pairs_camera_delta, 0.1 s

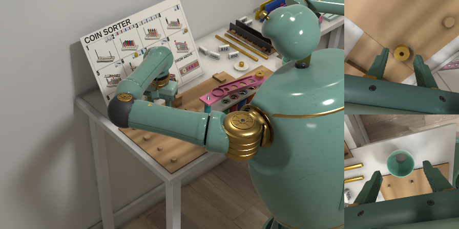R 428 -223 2059, 0 76 64, 65 49 -59, 75. L -41 -10 1886, 1 77 64, -94 -21 27, 46. Base. Camera 1241, 0 -76 -64

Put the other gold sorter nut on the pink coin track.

R: position x=+0 y=+0 z=+0 | L: position x=+0 y=+7 z=+6 rotation rx=+0.3 ry=-0.3 rz=+0.0 grip=+2 | base forward=+0 left=+0 turn_left=+0.0
